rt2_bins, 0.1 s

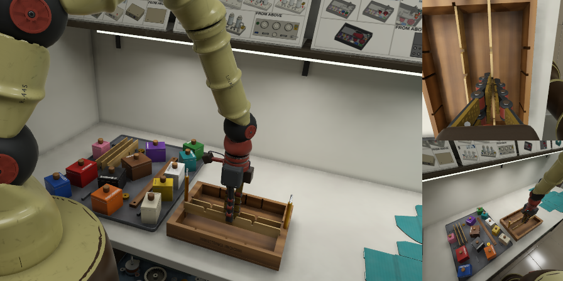R 543 -79 934, 0 0 -100, -91 -42 -1, 3. Base. Camera -55 -549 1545, 65 61 -45, 71 -70 6

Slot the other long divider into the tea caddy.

0 128 128 126 128 128 128 255 128 128 128
